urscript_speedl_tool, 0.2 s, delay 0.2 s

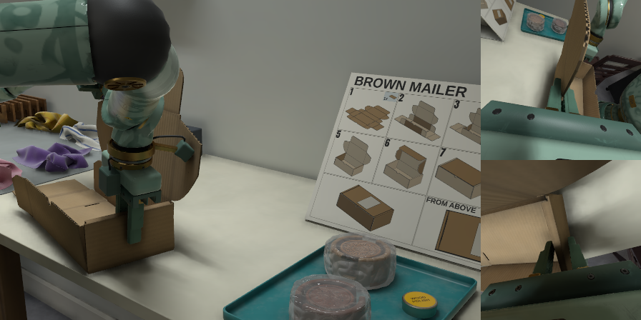R -177 363 841, -11 98 15, 59 18 -79, 26. L -227 211 1073, 45 50 -74, -79 -15 -59, 3. Base. Camera 1196, 0 28 96, 100 0 0

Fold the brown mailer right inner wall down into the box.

speedl(in_tool([0.002, 0.008, 0.003, -0.21, 0.00, 0.00]), a=5) # right
rq_move(213) # right
speedl(in_tool([0.000, 0.000, 0.000, 0.00, 0.00, 0.00]), a=5) # left
rq_move(255) # left
set_base([0.000, 0.000, 0.00])
